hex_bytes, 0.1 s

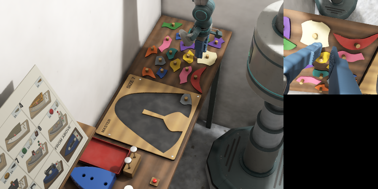R 196 1268 1235, 0 100 -1, -51 -1 -86, 23. Camera 1336, -4 78 63, 100 5 0

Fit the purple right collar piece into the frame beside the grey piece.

8066EF8098087FE7CDBEA
